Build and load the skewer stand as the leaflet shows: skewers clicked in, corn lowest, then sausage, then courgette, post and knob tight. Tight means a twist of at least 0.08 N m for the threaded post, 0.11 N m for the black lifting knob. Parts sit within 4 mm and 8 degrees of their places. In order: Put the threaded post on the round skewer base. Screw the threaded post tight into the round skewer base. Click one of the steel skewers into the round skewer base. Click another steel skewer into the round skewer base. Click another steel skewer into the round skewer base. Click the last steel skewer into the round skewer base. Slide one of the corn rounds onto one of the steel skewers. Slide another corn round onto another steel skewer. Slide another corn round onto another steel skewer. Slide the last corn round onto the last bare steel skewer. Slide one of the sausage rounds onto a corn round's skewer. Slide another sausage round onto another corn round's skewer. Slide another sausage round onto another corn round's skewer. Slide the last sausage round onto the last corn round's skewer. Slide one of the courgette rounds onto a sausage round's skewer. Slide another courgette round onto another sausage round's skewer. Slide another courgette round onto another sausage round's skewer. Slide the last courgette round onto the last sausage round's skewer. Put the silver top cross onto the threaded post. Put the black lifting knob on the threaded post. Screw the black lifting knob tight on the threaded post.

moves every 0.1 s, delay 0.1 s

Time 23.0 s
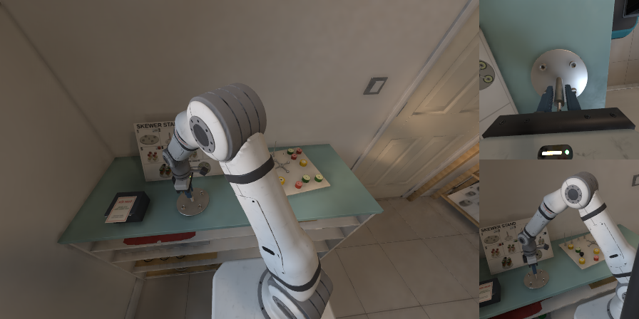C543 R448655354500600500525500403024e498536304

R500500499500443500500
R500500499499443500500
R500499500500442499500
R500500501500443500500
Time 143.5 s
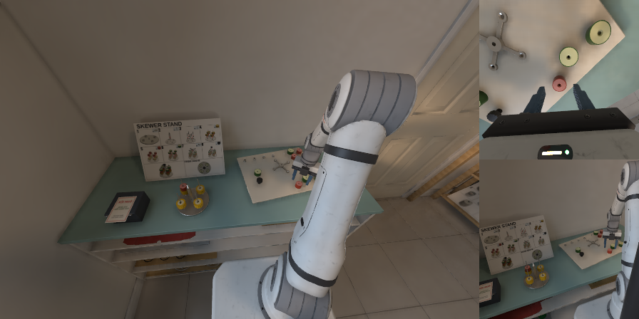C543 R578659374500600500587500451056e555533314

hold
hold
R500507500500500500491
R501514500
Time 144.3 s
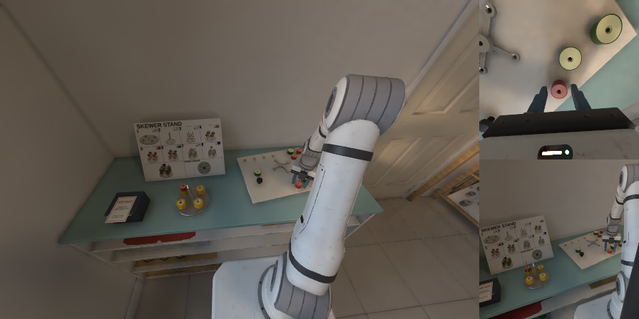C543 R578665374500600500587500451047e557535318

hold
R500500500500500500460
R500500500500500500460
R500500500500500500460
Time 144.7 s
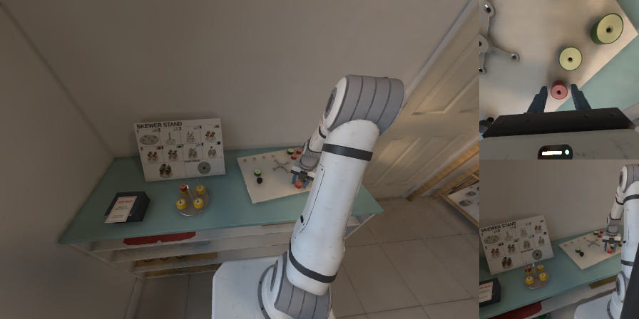C543 R578666374500600500587500451047e557536318

R500500500500500500460
R500500500500500500467
hold
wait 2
R500489499
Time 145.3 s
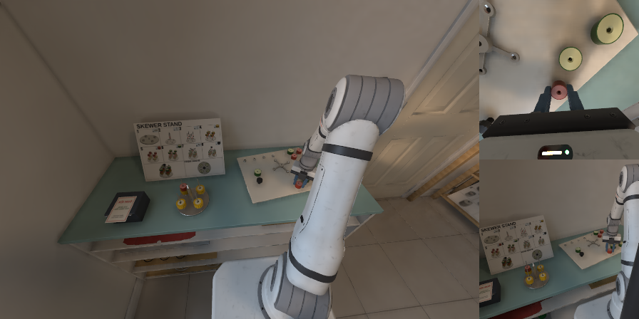C543 R578666374500600500587500451030e557536318

R499477499
R493464499501499500500
R482460498500497500500
R466466496500495500500
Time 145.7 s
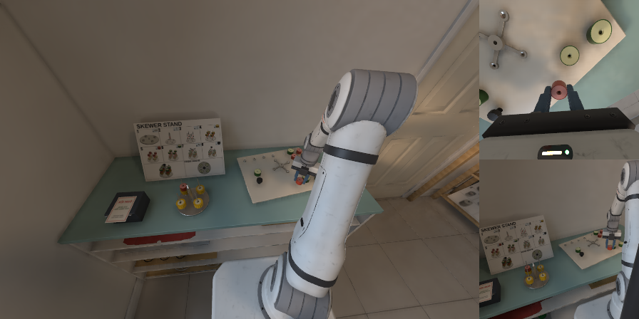C543 R575654373500600500588500453030e552530310

R453476494500494500500
R445485494500493500500
R443487495499492501500
R442489495499492501500
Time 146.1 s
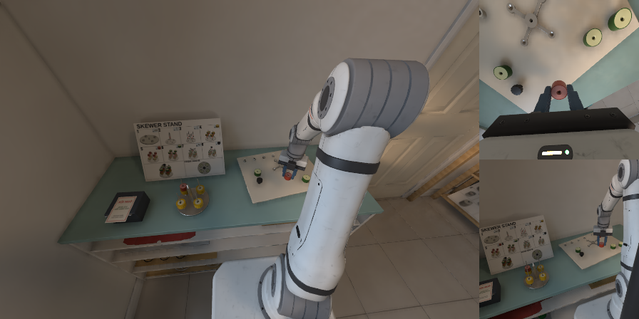C543 R554646371501600500592499461030e543526302

R442489495500491501500
R442489495500491501500
R443488495500491501500
R443489495500491501500
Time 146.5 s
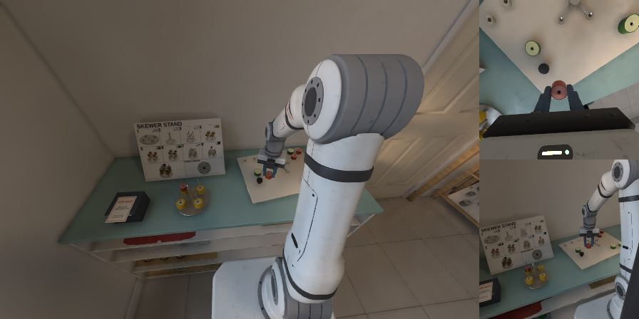C543 R531641369501600500596499473030e536524297

R442489496500490501500
R442489496500490500500
R442488496500491500500
R442488495500492501500
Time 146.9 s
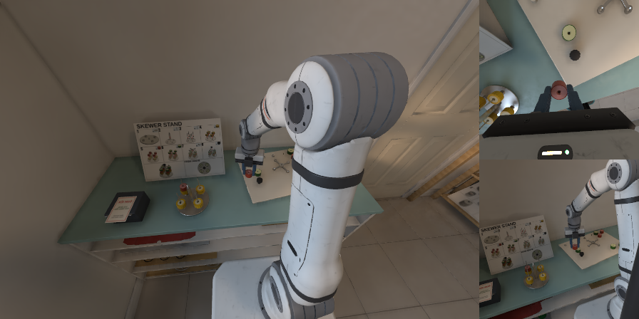C543 R508636367501600501599499486030e529524294

R442488495499492501500
R443489495499493501500
R442489495500494501500
R442489495500495501500
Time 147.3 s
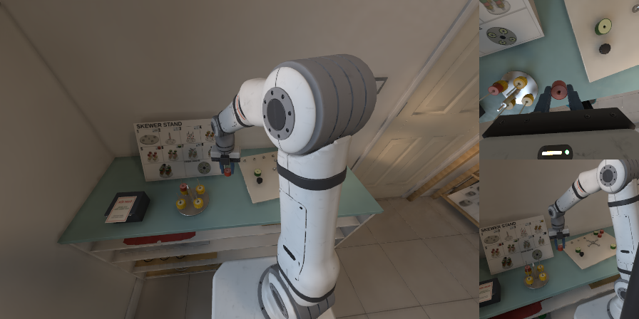C543 R488632365501600500600499495030e524524295

R442490495
R445494496
R451498497
R464506498
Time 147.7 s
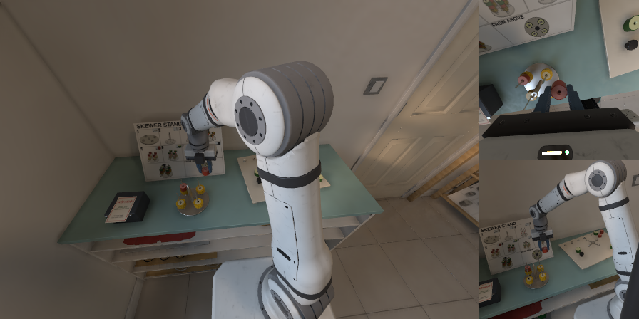C543 R463629363501600500600499498030e513528298

R478513498
R490515499
R497512500
R500508500
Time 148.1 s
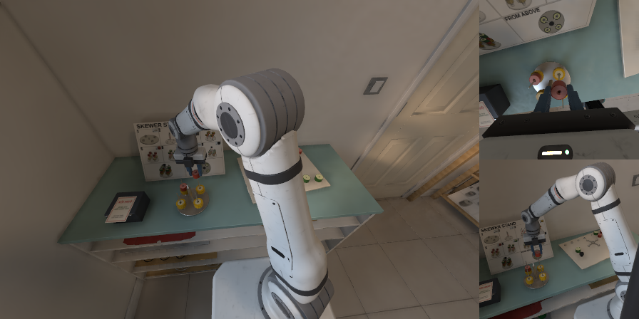C543 R457634363500600500600500498030e509530301

hold
hold
hold
R501506501
R501513501
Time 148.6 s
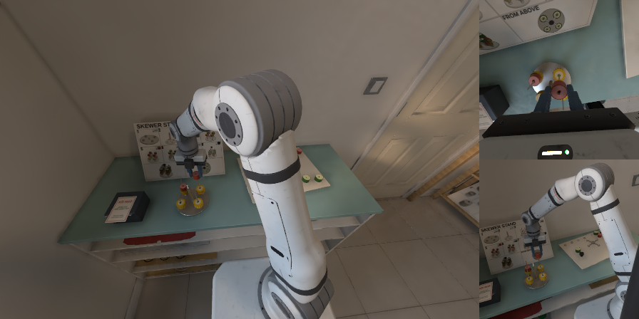C543 R457635363500600500600500498030e509530301

R501521500
R501524499
R500529500
R500530501
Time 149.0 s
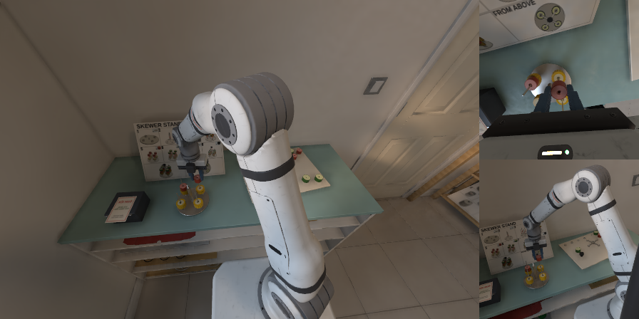C543 R457642363500600500600500498030e507532304

R500527500
R500521500
R500515500
R500510500
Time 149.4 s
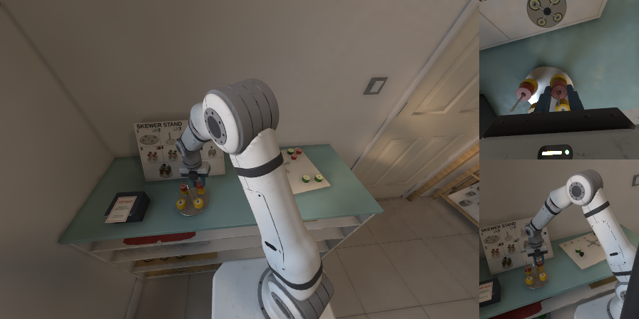C543 R457653363500600500600500498030e503535308

R500505500
hold
hold
R500500500
hold
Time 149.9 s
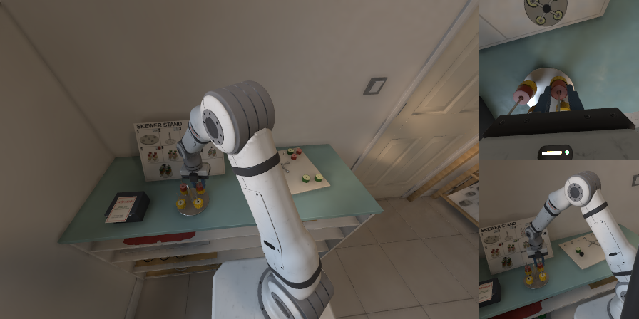C543 R457655363500600500600500498030e502536309

hold
hold
R500500500500500500514
hold
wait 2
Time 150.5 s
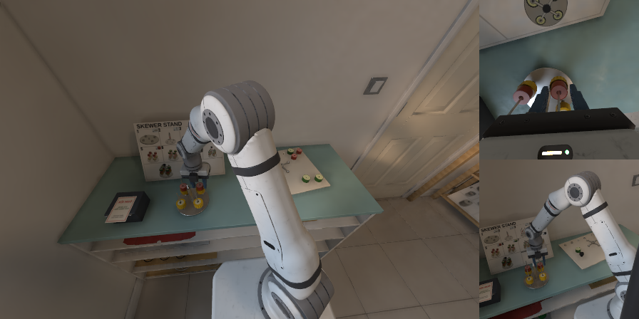C543 R457655363500600500600500498044e502536309

R500497500
R500488499
R500476499
R500461499
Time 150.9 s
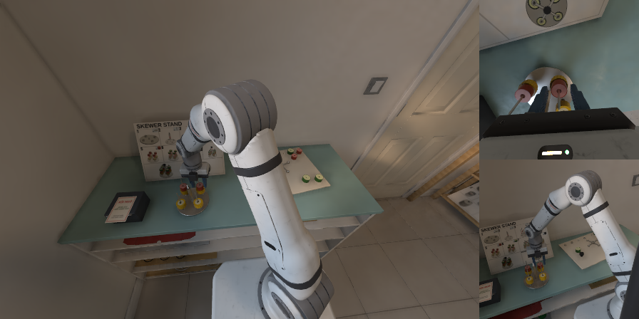C543 R457651363500600500600500498044e504534307

R503455501500501500512
R511459506500502500500
R523473511500503500500
R536488518500503500500
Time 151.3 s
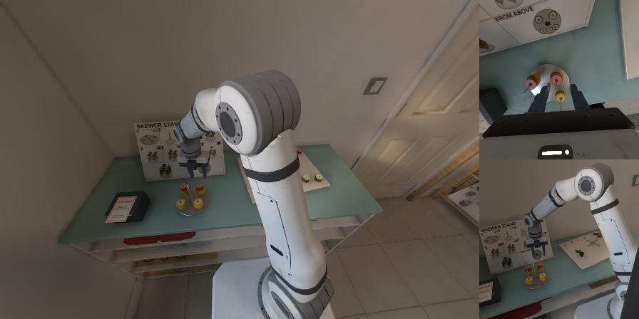C543 R460636364500600500600500496050e509530302

R546499523500504499500
R552504526500505499500
R553505526500506500500
R553505526500506500500
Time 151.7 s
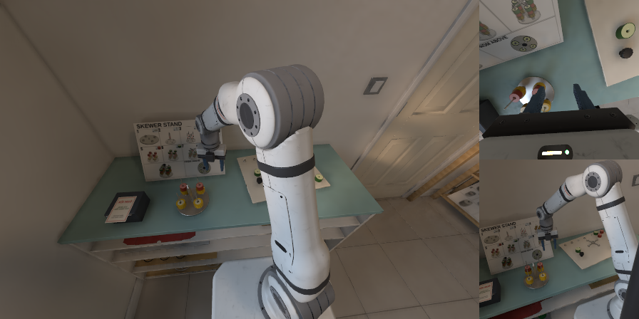C543 R481636375500600500599500489056e518529304

R552504526500506500500
R552504526500507499500
R552504525500507499500
R552505525500507499500
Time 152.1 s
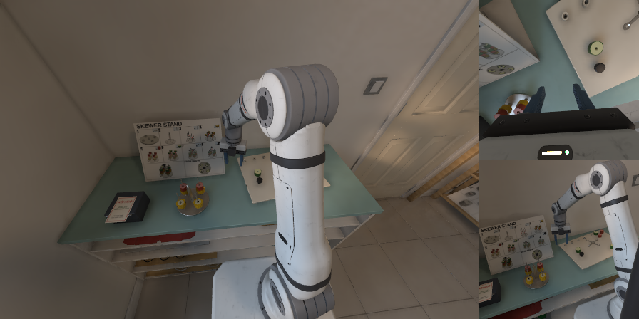C543 R502637385500600500598500480056e525530310

R552505526501506500500
R552505526501506500500
R553505525500507499500
R553504526500507499500
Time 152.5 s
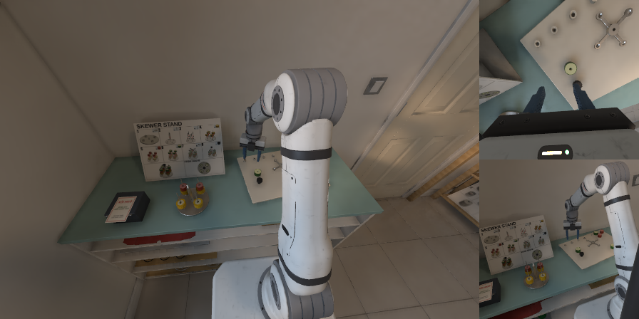C543 R521639394499600500596501472056e530532315

R553504527500506499500
R553504526501506500500
R553505526501506499500
R552505525500505499500
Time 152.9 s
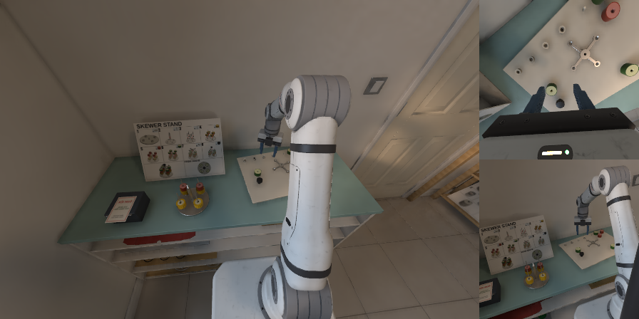C543 R545641406500600500593500463056e541538325

R552504525500504499500
R552504525500504500500
R553504525501503500500
R552506526
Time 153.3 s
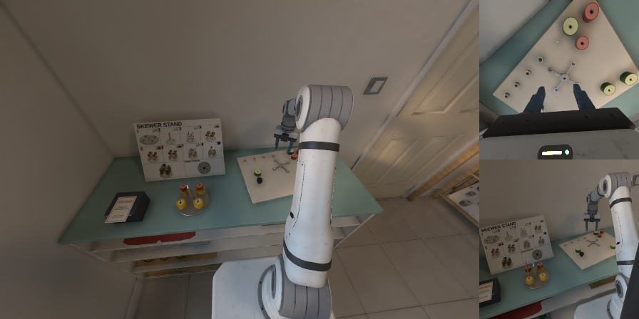C543 R566643416500600500591500458056e550546333

R549511526
R541522522
R530529516
R516531508
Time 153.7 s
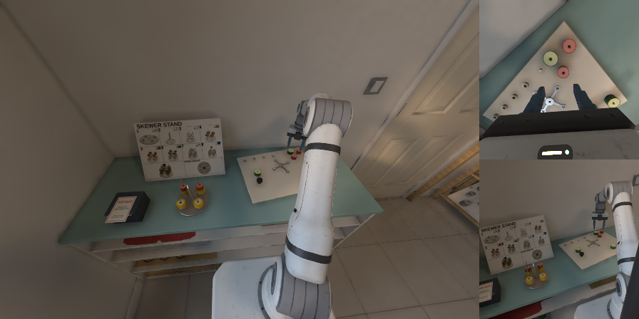C543 R582649425500600500591500458056e558555340

R507526503
R501520500
R500513500
hold
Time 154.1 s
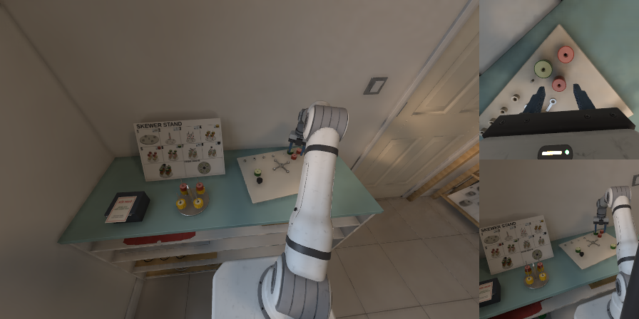C543 R585659426500600500591500458056e561562345

hold
hold
hold
R500507500500500500491
R500514500
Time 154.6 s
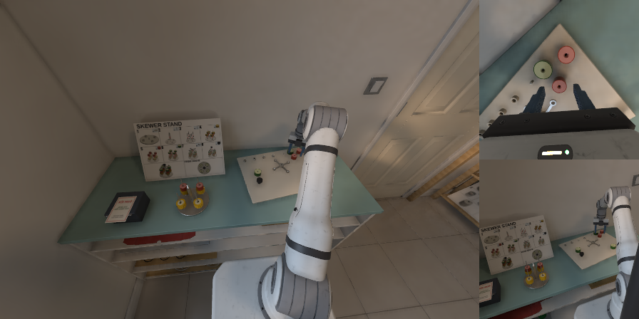C543 R585660426500600501591500458056e561562345

R500516499
R500512500
hold
R500502500
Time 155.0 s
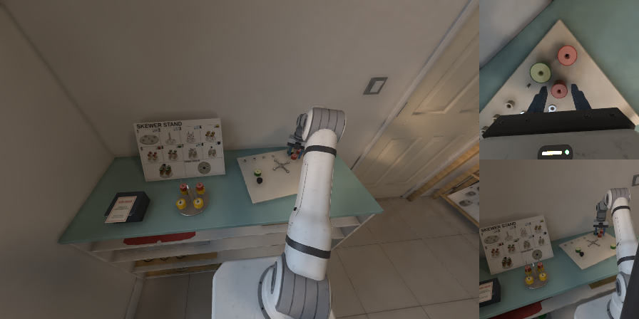C543 R585665426500600500591500458047e561564347

hold
R500500499500500500460
R500500500500500500460
R500500500500500500460
hold
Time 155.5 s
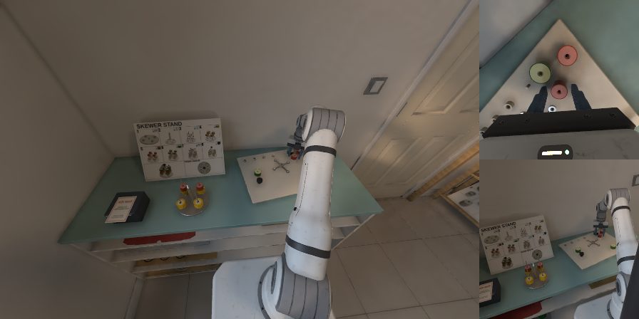C543 R585666426500600500591500458043e561564347

R500500500500500500461
hold
hold
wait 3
R500488500
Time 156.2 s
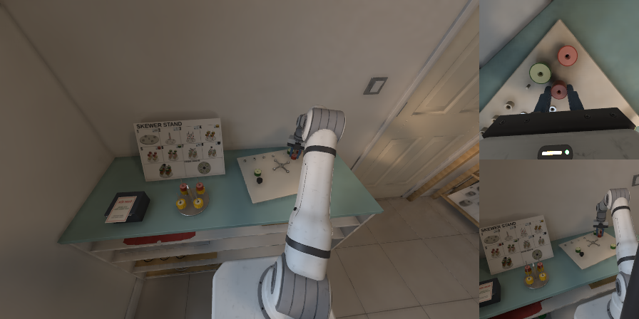C543 R585666426500600500591500458030e561564347

R498476499
R491463495
R482461489500499500500
R467468481499497500500
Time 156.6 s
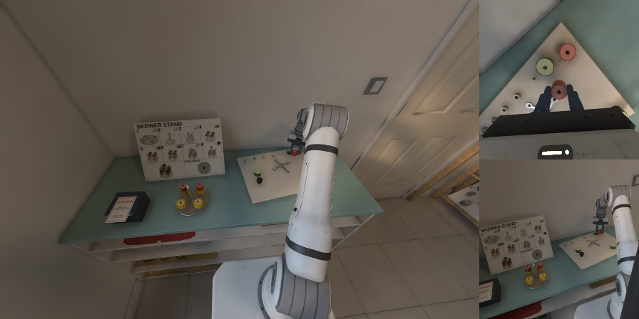C543 R582655425500600501591500458030e560560344

R455479474499496500500
R447487471499496500500
R447489470500496500500
R448490469500495501500
